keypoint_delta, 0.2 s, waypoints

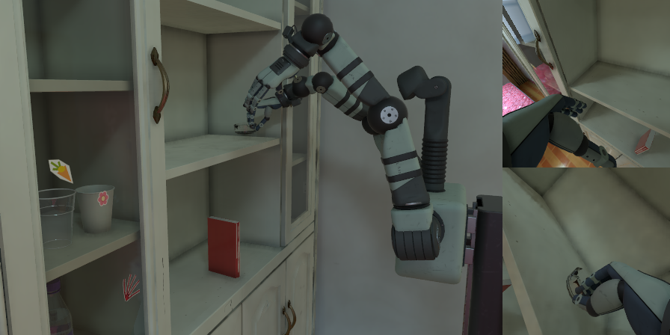R 11 130 1509, -36 93 1, -93 -36 4, 3, tips 14 30 104, 17 46 106, 4 45 105, -10 53 101. L 31 31 1102, -17 79 59, 80 -23 55, 81, tips 13 10 103, 18 -89 104, 3 -89 105, -11 -90 102. Camera 587, 0 18 98, 100 0 0

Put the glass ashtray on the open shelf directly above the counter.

R494502504493497501502500501t500519492i500486494m500495497r500498499 L501500500500499499500499499
